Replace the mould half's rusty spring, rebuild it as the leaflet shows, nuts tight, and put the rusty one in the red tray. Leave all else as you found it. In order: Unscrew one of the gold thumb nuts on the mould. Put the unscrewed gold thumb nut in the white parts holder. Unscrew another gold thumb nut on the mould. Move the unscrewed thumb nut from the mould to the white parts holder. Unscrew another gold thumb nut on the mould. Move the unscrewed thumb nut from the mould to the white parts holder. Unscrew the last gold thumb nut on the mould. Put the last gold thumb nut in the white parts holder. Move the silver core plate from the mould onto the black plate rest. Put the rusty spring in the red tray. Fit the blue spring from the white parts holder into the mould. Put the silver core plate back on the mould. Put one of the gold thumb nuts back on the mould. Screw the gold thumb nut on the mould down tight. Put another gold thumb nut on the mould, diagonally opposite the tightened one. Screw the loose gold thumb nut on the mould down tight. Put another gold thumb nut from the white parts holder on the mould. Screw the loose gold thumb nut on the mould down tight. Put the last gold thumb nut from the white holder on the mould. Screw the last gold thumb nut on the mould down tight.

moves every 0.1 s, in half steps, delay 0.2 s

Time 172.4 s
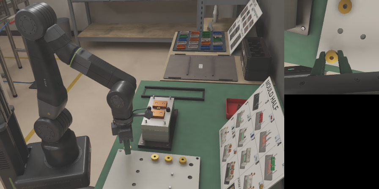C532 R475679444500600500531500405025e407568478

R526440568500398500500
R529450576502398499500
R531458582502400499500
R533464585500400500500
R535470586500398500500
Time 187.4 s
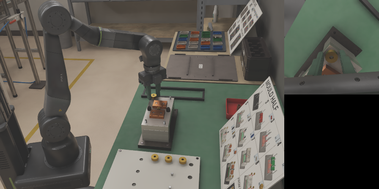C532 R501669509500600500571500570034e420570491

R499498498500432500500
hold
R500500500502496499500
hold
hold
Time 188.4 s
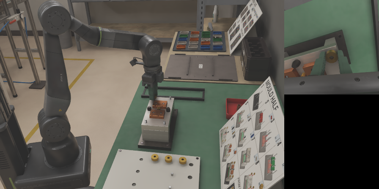C532 R501669509500600500550500587025e420570490

R499500498500618500500
R499500498500618500500
R499500498500618500500
R499500498500618500500
R499500498500618500500
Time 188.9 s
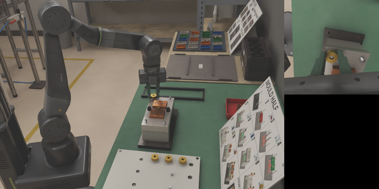C532 R501669509500600500600500494025e420570490

R499500498500618500500
R497500500500618500500
R497500500500618500500
R497500500500616500500
R497500500500616500500
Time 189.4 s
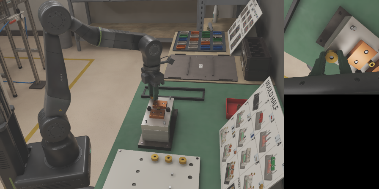C532 R501669509500600500538500408025e420570490

R497500500500618500500
R497500500500618500500
R497500500500618500500
R497500500502618499500
R497500500502618499500
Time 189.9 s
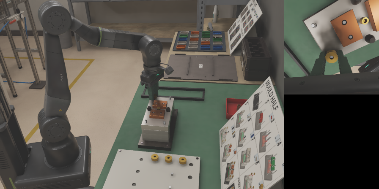C532 R501669509500600500427500432025e420570491

R497500500500618500500
R497500500500618500500
R497500500502618499500
R498500501502618499500
R498500501500610500510
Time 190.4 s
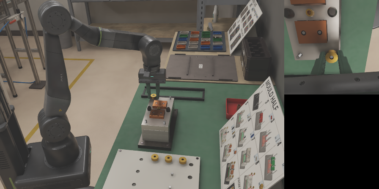C532 R501670509500600500407500536025e419570490

R497500500500568500509
R499500498500524500500
hold
hold
hold
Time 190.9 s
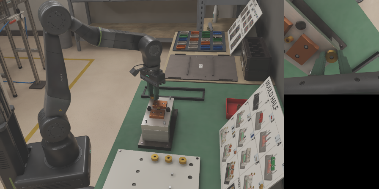C532 R501670509500600500438500578034e420570491

R498498501
hold
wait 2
R499500498500452500500
R499500498500402500500
R499500498500384500500
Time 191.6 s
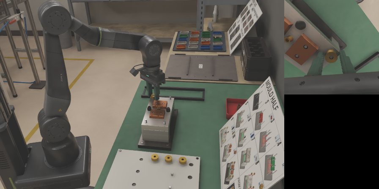C532 R501670509500600500434500575034e420570491

R499498498500382500500
R500498500500382500500
R500498500500382500500
R499500498500382500500
R499500498500382500500
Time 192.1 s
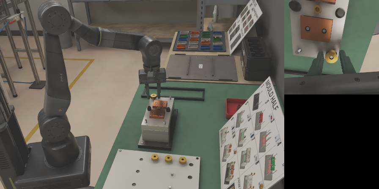C532 R501670509500600500401500487034e420570490

R497498500500382500500
R498498501500382500500
R500500500500382500500
R500500500500382500500
R499500498500384500500
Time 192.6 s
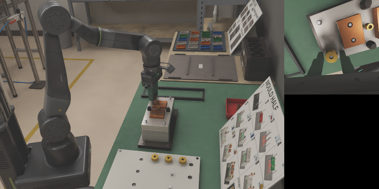C532 R501669509500600500468500405034e419570490

R497498500500384500500
R497498500500382500500
R499498498499382498500
R499500498499382498500
R500500500500382500500
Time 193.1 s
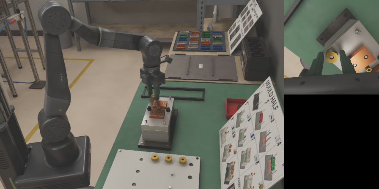C532 R501670509500600500571500429034e420570490

R500500500500382500500
R499498498500382500500
R497498500499382498500
R497500500499382498500
R497500500500382500500
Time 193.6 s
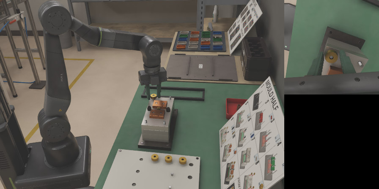C532 R501670509500600500595500532034e420570490

R500498500500390500466
R500498500500432500500
R499500498500476500500
hold
hold
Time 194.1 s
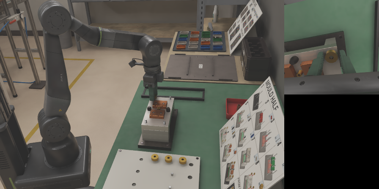C532 R501669509500600500528500596034e420570491

hold
R499500498500510500500
R499500498500550500500
R499500498500594500500
R499500498500614500500
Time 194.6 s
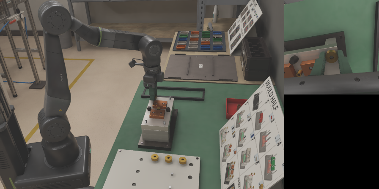C532 R501670509500600500534500594025e420570491

R499500498500616500500
R499500498500618500500
R499500498500618500500
R499500498500618500500
R499500498500618500500
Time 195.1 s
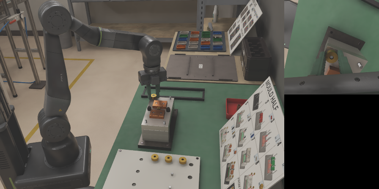C532 R501670509500600500599500516025e420570491

R499500498500618500500
R499500498500618500500
R499500498500618500500
R499500498500618500500
R499500498500618500500
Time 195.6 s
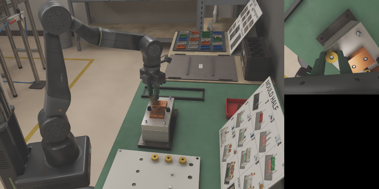C532 R501670509500600500549500413025e420570491

R499500498500618500500
R499500498500618500500
R499500498500618500500
R499500498500618500500
R499500498500618500500
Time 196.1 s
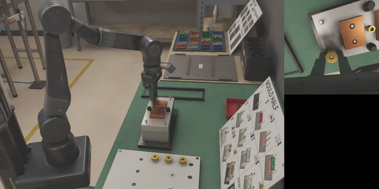C532 R501670509500600500443500418025e420570491

R499500498500618500500
R499500498500618500500
R499500498500618500500
R499500498500618500500
R499500498500616500500
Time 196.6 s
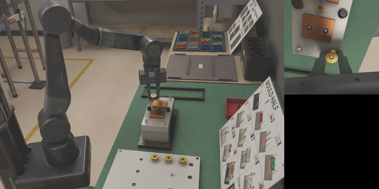C532 R501670509500600500401500515025e420570491

R499500498500608500510
R499500498500568500508
R499500498500524500500
R499500498500504500500
R498498501
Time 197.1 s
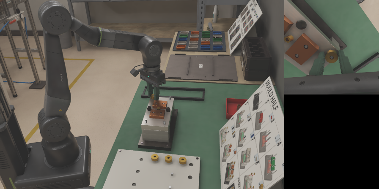C532 R501670509500600500437500578036e420570491

hold
hold
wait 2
R499500498500452500500
R499500498500402500500
R499498498500384500500
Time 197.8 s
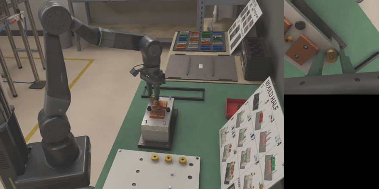C532 R501670509500600500434500575033e420570491

R500498500500382500500
R500500500500382500500
R497500500500382500500
R497498500500382500500
R499498498500382500500
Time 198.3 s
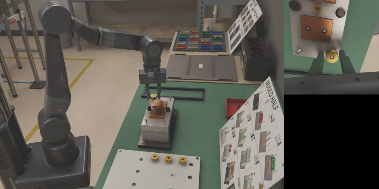C532 R501670509500600500401500487033e420570491

R500500500500382500500
R499500498500382500500
R499498498500382500500
R499498498500382500500
R498500501500382500500
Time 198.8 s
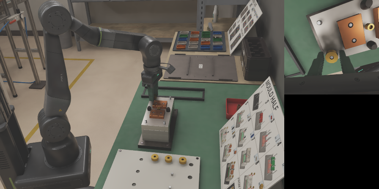C532 R501670509500600500468500405033e420570491

R498500501500382500500
R499500498500382500500
R499498498500384500500
R499498498499384498500
R500500500499382498500
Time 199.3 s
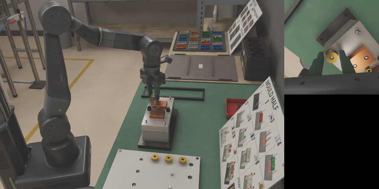C532 R501670509500600500571500430033e420570491

R497500500500382500500
R497498500500382500500
R499498498500382500500
R500500500500390500466
R500500500500432500500
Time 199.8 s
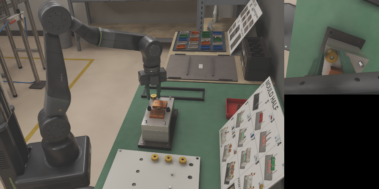C532 R501670509500600500595500532033e420570490

R499498498500476500500
hold
R499498498502508499500
R499498498502550499500
R499498498500594500500
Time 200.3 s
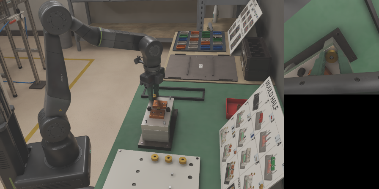C532 R501670509500600500565500576026e420570491

R499498498500614500500
R499498498500618500500
R499498498500618500500
R499498498500618500500
R499498498500618500500
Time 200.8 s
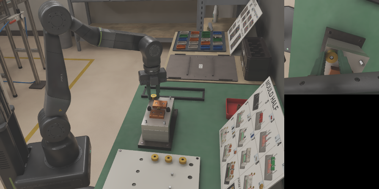C532 R501670509500600500600500494026e420570490

R499498498500618500500
R499498498500618500500
R499498498500618500500
R499498498500618500500
R499498498500618500500
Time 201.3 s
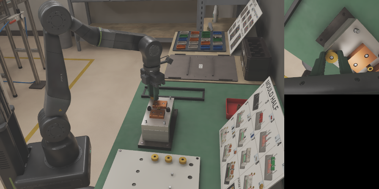C532 R501670509500600500539500408026e420570491

R499498498500618500500
R499498498500618500500
R499498498502618499500
R499498498502618499500
R499498498502618499500
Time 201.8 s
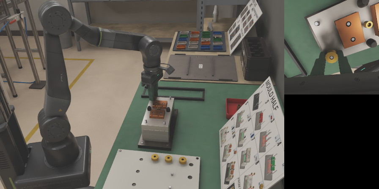C532 R501670509500600500434500425026e420570491

R499498498502618499500
R499498498502618499500
R498498501500620500500
R498498501500620500500
R499498498500614500500
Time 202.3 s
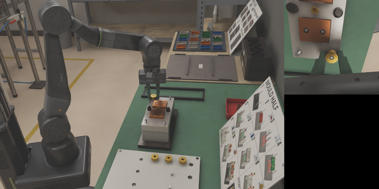C532 R501670509500600500403500524025e420570491

R499500498500572500500
hold
hold
R499500498502504499500
hold
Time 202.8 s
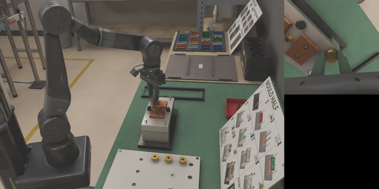C532 R501670509500600500436500577025e420570491

hold
R499500498500502500510
hold
hold
hold
R498494501500498500500
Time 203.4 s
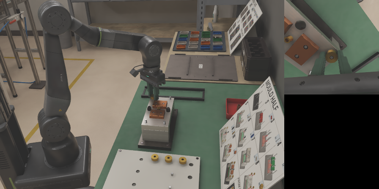C532 R501670509500600500437500578031e420570490

R498478501500480500500
R499462496500460500500
R502456469500444500500
R507458440500434500500
R511468412500432500500
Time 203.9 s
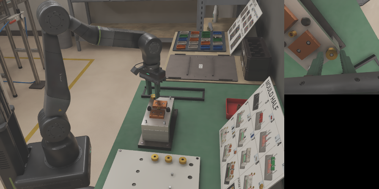C532 R501666509500600500426500567035e418570490

R514478392500432500500
R515490384498430501500
R516500381497430500500
R517508382499430498500
R517512382499430498500
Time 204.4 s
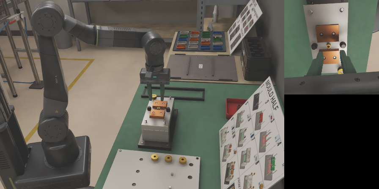C532 R505659481500600501400500503035e418569483

R515522384497430500500
R515532386497430500500
R514546392497430500500
R514558402497430500500
R509566426498430501500
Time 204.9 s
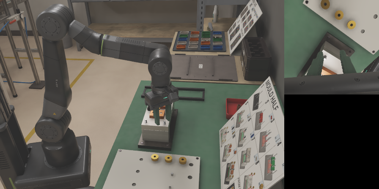C532 R509664450500600501419501441035e428572476

R506566451500432500500
R504556475499438498500
R500542490497450500500
R499522498497472500500
R498506501499490498500
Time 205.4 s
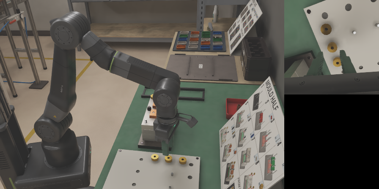C532 R511680435500600501463501407035e438576470

hold
hold
hold
hold
R498518501
R498536501
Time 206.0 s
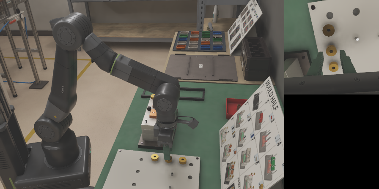C532 R511683435500600500476500403035e439576470

R500538500
R498526501
R498512501
hold
hold
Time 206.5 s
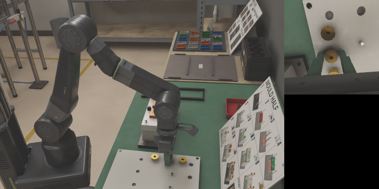C532 R511690435500600500476500403035e443578469

R498498501500500500465
hold
hold
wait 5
R497478500500472500500
R497460500500440500500
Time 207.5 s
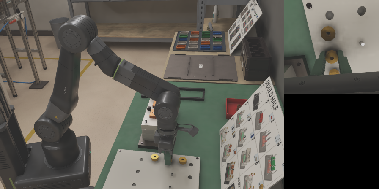C532 R511690435500600500476500403025e443578469

R497454502500418500500
R498458507500406500500
R498456511500402500500
R499452518499402498500
R498454527499400498500
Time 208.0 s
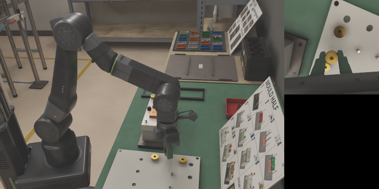C532 R511681435500600500541500409025e438576470

R496456531500400500500
R495462536500400500500
R496466541500400500500
R496470545500402500500
R497472547500402500500
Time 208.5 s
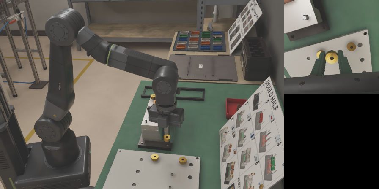C532 R511669443500600500598500479025e431573475

R496476548500400500500
R496482548500400500500
R496486548500402500500
R496492545500404500500
R496500535500412500500
